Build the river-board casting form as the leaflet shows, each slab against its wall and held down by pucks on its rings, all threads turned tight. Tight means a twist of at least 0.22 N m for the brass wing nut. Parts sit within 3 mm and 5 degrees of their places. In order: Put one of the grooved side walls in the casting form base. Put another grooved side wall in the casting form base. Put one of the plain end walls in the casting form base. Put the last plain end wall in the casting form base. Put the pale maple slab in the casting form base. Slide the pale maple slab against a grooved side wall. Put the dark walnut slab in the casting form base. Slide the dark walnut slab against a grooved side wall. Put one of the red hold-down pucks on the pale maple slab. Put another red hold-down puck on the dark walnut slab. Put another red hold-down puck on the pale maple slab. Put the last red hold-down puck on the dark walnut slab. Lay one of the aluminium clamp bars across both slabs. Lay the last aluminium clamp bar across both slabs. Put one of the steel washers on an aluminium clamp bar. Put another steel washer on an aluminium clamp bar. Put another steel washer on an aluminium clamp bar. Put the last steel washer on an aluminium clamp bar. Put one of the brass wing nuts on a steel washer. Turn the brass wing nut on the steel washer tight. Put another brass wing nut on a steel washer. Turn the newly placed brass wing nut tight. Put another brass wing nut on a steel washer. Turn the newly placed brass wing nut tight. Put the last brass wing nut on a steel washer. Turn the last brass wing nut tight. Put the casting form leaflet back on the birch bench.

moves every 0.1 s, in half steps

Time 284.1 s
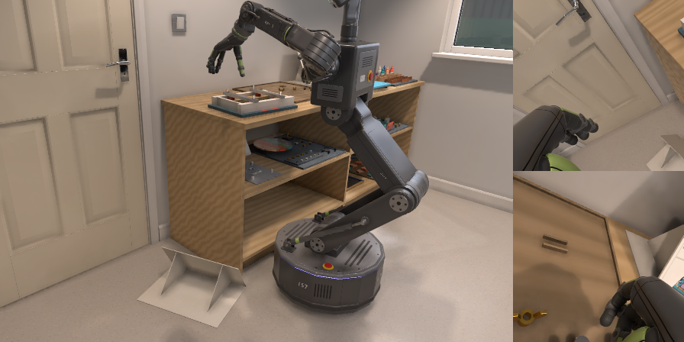C521 R579596865499600500471499596018t517523606i517570608m506543574r490540566l478539560e641540788 L477546611500600500584500445096t515512623i521394624m504394625r487393622l472396602e545522545

hold
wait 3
R498498500
R496498498
hold
hold
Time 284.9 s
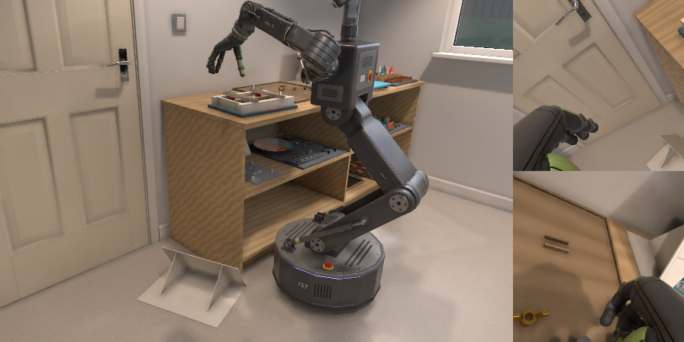C521 R578596865499600501471499596018t517523606i517570608m506543574r490540566l478539560e641540788 L477546611500600500584500445096t515512623i521394624m504394625r487393622l472396602e545522545

hold
R498512500
R498524500
R500524500
R500520500
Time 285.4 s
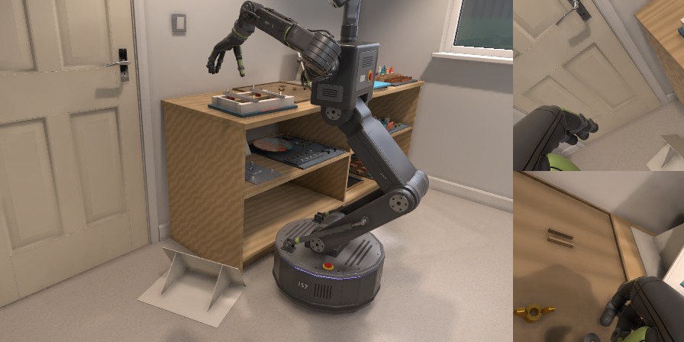C521 R578600865499600501471499596018t517523606i517570608m506543574r490540566l478539560e640541788 L477546611500600500584500445096t515512623i521394624m504394625r487393622l472396602e545522545

R500516500
R500512500
R500508500
hold
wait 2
Rt500505500i500494500
